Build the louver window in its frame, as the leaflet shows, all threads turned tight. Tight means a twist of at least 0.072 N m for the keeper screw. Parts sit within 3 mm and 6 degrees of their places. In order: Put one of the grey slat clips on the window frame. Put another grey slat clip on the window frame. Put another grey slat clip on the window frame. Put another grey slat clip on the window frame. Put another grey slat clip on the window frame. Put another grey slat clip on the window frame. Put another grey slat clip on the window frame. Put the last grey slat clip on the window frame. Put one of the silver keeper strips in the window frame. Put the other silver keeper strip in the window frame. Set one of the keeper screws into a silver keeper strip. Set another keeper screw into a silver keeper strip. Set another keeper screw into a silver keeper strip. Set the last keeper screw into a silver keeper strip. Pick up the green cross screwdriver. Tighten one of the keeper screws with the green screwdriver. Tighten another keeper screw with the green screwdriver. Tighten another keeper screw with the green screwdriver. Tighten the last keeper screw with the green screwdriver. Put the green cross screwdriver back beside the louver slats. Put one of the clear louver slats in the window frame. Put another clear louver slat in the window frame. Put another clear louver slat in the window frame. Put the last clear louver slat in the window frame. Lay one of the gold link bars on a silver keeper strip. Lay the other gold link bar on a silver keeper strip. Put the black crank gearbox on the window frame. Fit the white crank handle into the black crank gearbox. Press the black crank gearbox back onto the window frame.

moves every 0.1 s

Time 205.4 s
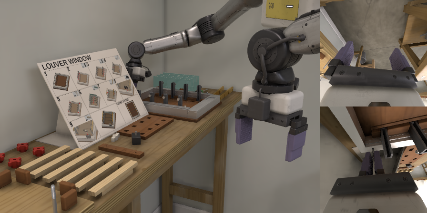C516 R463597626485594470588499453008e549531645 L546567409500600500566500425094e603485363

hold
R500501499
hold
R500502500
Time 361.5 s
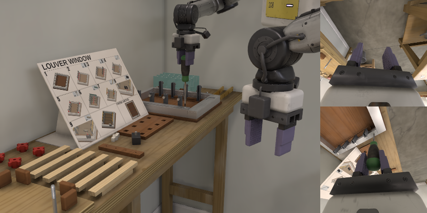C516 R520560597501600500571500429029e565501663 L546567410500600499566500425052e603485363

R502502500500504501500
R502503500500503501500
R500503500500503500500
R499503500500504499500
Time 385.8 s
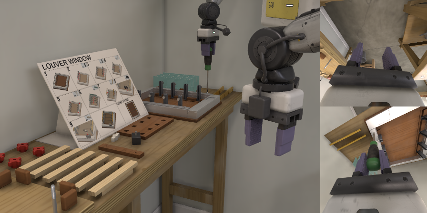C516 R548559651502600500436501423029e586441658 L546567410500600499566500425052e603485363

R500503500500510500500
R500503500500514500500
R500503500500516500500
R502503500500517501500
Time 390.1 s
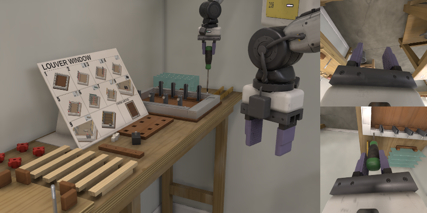C516 R549558650500600500401500513029e589441658 L546567410500600499566500425052e603485363

R501499501500454500500
R501500500500454500500
R500500500500454500500
R499500498501454499500
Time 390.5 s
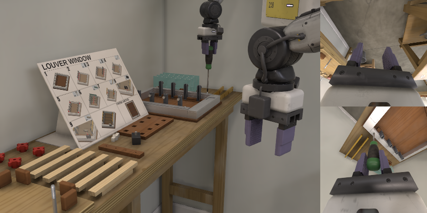C516 R549558650500600500410500456029e586439657 L546567410500600499566500425052e603485363

R499500499501454499500
R500500500500454500500
R500499500500454500500
R500499501500454500500
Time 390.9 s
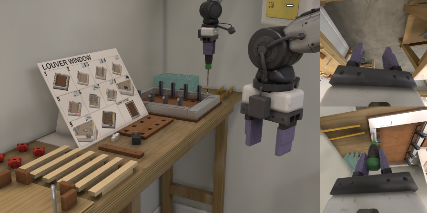C516 R549558650500600501467501406029e583437656 L546567410500600499566500425052e603485363

R501500501500454500500e494497498
R499500501500454499500
R499500500500454499500
R500500501500454500500
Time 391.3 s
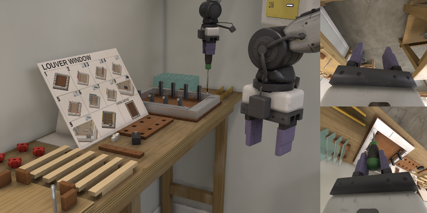C516 R549558650500600501533501406029e579436655 L546567410500600499566500425052e603485363

R500500501500454500500
R500499499501453500500
R499499500500453500500
R501499500500454500500
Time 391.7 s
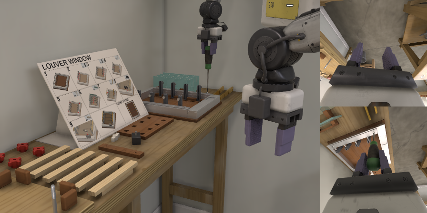C516 R549558650500600501586501449029e574434653 L546567410500600499566500425052e603485363

R500499501500454500500
R500500500500454500500
R500500500500454500500
R500500499501454500500
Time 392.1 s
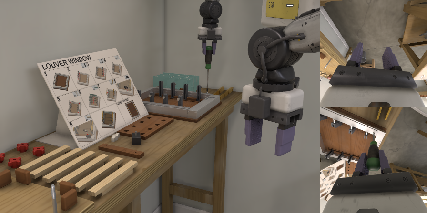C516 R549558650499600500599501514029e566431650 L546567410500600499566500425052e603485363

R501500499501454500500
R500500500500454500500
R499499500500454499500
R499499500500455499500
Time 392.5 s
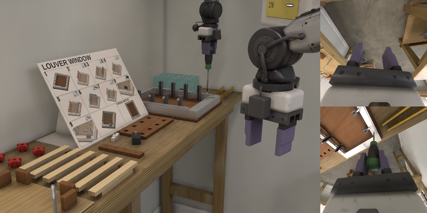C516 R549558650499600500567500574029e556430646 L546567410500600499566500425052e603485363

R501500500500465500500
R500500500500483500500
hold
R500500500500500500500
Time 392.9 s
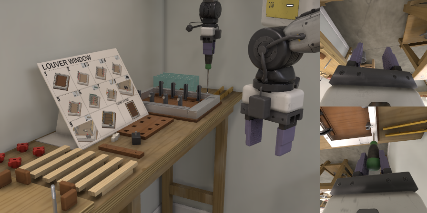C516 R549558650500600500540500591029e554430645 L546567410500600499566500425052e603485363

hold
hold
R499499500
hold
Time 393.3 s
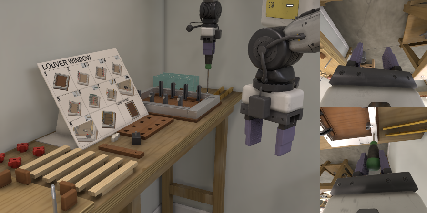C516 R549558650500600500541500591029e554430645 L546567410500600499566500425052e603484363

hold
hold
R500500501
hold
R500500501
R500500501
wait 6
R500501500
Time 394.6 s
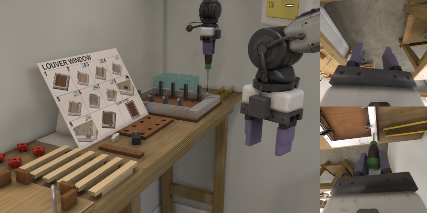C516 R549558651500600500541500591029e554430645 L546567410500600499566500425052e603484363

R500502500
R500502500
R500502500
hold
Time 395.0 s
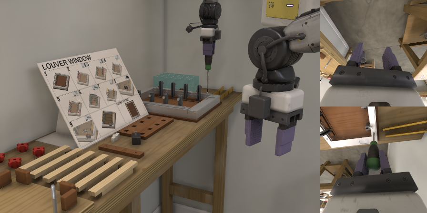C516 R549559651500600500541500591029e554431646 L546567410500600499566500425052e603484363

R500501501
R500502501
hold
R500502500
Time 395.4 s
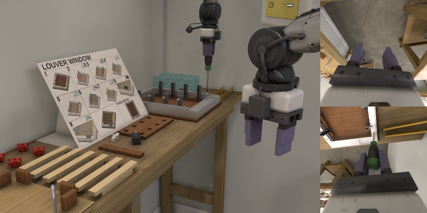C516 R549559651500600500541500591029e554431646 L546567410500600499566500425052e603484363

hold
hold
hold
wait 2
R500503500
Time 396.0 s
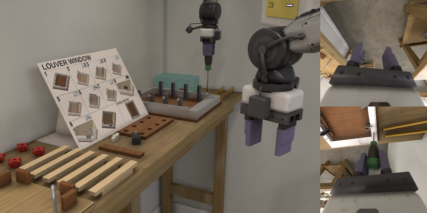C516 R549559651500600500541500591029e554431646 L546567410500600499566500425052e603485363

R500503501500506500500
R500503501500518500500
R500503499501527500500
R500503499501529500500
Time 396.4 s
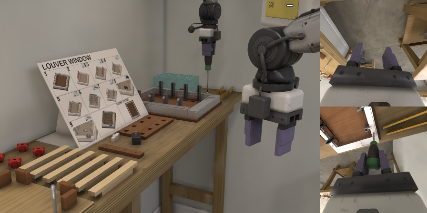C516 R549559651500600500560500580029e554431646 L546567410500600499566500425052e603485363

R501503500500530501500
R501502500500530501500
R500503500500530500500
R500503500500530500500
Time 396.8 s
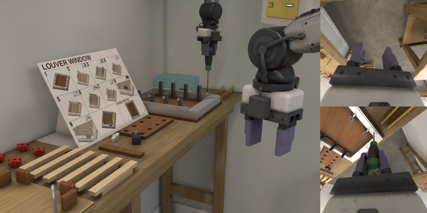C516 R549559651499600500588501548029e559432649 L546567410500600500566500425052e603484363

R500503500500530500500
R500502500500530500500
R500502500500530500500
R500503500500529500500
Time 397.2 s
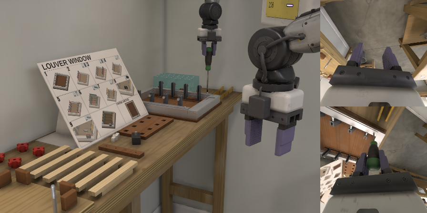C516 R549559651500600500599500511029e567433652 L546567410500600500566500425052e603484363

R501503500500529501500
R501503500500530501500
R500503500500530500500
R500503500500530500500
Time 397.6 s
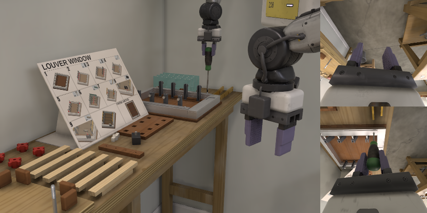C516 R549559651500600501593501464029e573435654 L546567410500600500566500425052e603484363

R500503500500530500500
R502503500500530501500
R502503500500530501500
R500503500500530500500
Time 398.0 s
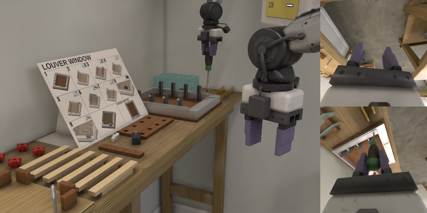C516 R549559651499600501573501432029e578436655 L546567410500600499566500425052e603484363

R498503500500530499500
R500503500500530500500
R502503500500530501500
R502503500500530501500
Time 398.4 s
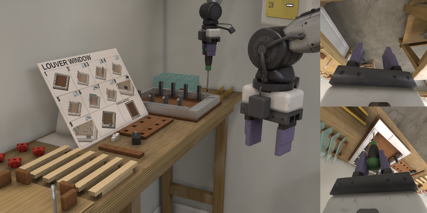C516 R549559651500600501532501405029e581438656 L546567410500600499566500425052e603484363

R500503500500530500500
R500503500500530500500
R500503500500530500500
R500503500500530500500
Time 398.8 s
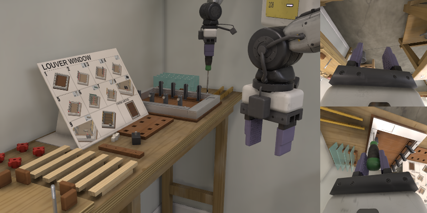C516 R549559651500600501489501401029e583439657 L546567410500600499566500425052e603484363

R500503499500530500500
R500503500500529500500
R502503499500529501500
R502503499500530501500
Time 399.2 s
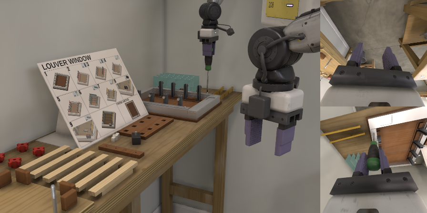C516 R549559651500600501449500414029e586440658 L546567410500600499566500425052e603484363

R500503499500530500500
R499503499500530499500
R500504499500530500500
R502503499500530501500
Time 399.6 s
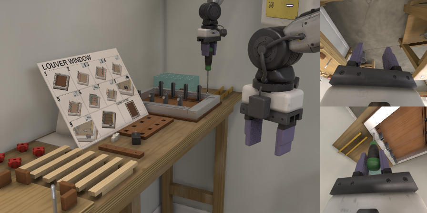C516 R549559650500600501417501444029e587442658 L546567410500600499566500425052e603484363

R502503501499530501500
R500503501499530500500
R500503499500530500500
R501504498501530500500
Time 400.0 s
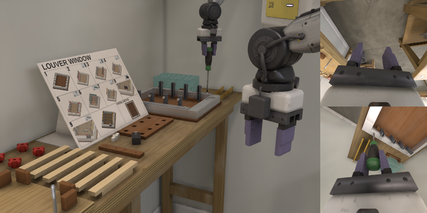C516 R549559651500600500401500484029e589443659 L546567410500600499566500425052e603485363

R500503499500530500500
R501503501499530500500
R500503499500530500500
R501504499500529500500
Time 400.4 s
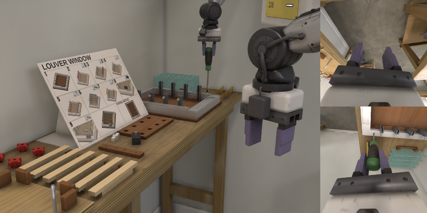C516 R549559651500600500404500527029e591443659 L546567410500600499566500425052e603484363

R501501499500522500500
R501499499500509500500
R501498499500499500500
R501498499500496500500
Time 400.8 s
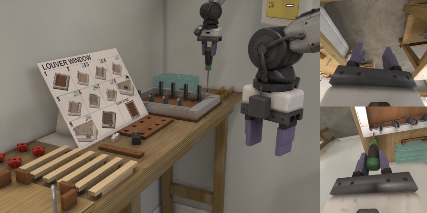C516 R549559650499600500410499543029e592443659 L546567410500600499566500425052e603485363

R501499499500497500500
R500499500500498500500
R500498500
R500497500
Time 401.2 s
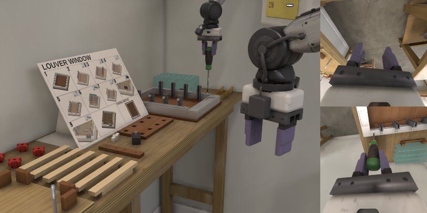C516 R549558650499600500409499541029e592443659 L546567410500600499566500425052e603484363

hold
hold
hold
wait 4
R499500500500490499500
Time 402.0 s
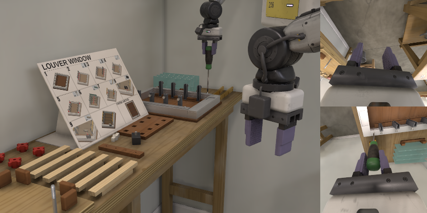C516 R549558650500600500408499539029e592442659 L546567410500600499566500425052e603484363

R499500500500472499500
R500500500500459500500
R500500500500454500500
R501499501500454500500
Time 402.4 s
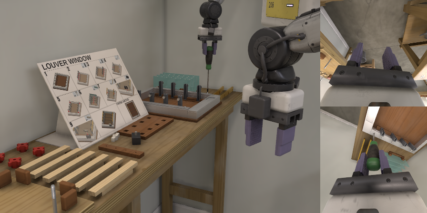C516 R549558650500600500402500481029e590441658 L546567410500600499566500425052e603484363

R500499501500454500500
R500499501500454500500
R499500500500454499500
R499500500500454499500
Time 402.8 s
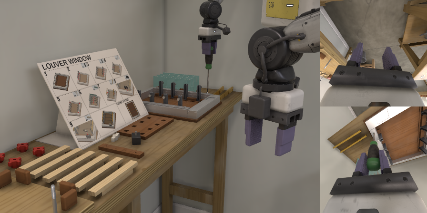C516 R549558650500600500436500423029e587439657 L546567410500600499566500425052e603484363

R500500500500454500500
R500500500500454500500
R500500500500454500500
R500500499501454500500
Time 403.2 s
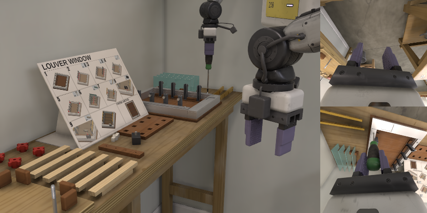C516 R549558650500600500499500400029e584438657 L546567410500600499566500425052e603485363

R500499499501454500500
R501499501500454500500
R501500501500454500500e492496498
R500500501500454500500
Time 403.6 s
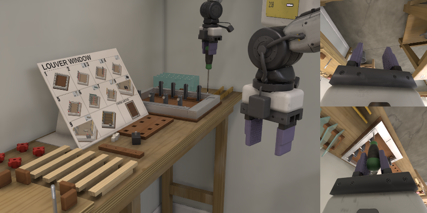C516 R549558650499600501555501417029e580436655 L546567410500600499566500425052e603484363

R498500499500454499500
R498499501500454499500
R500499500500454500500
R501499500500454500500
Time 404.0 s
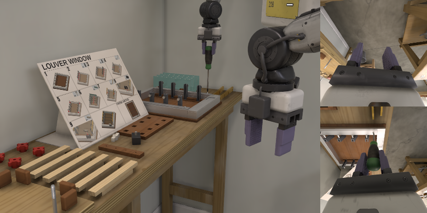C516 R549558650500600500595500470029e574434654 L546567410500600499566500425052e602484363

R500500500500454500500
R499500501500454500500
R500500501500454500500
R500499499501454500500e479495491
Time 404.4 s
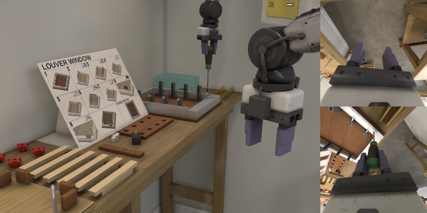C516 R549558651499600500589500545029e567432651 L546567410500600499566500425052e602484363

R501499499501454500500
R501500499500454500500
R501500500500454500500
R500500500500464500500
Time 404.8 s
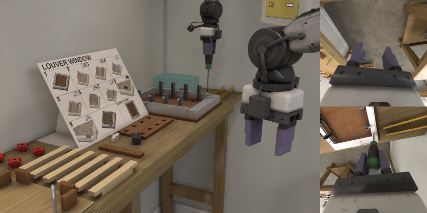C516 R549558650499600500542500591029e558430647 L546567410500600499566500425052e603484363

R500500500500483500500
hold
hold
hold
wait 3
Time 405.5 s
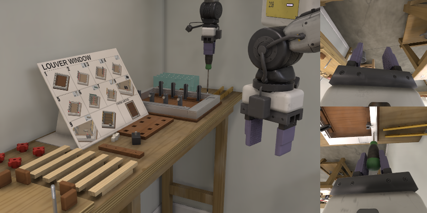C516 R549558650499600500535500594029e557430647 L546567410500600499566500425052e603484363

hold
R500499501
hold
hold
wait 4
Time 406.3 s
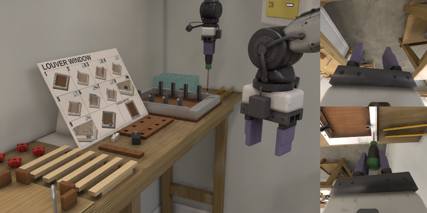C516 R549558651499600500535500594029e556430646 L546567410500600499566500425052e603484363

R500501500
hold
R499502500
R499502500500499500500
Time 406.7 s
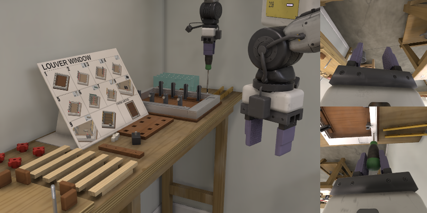C516 R549558650499600500535500594029e556431647 L546567410500600499566500425052e603484363

R500502500
R500501501
R500501501
R500502500
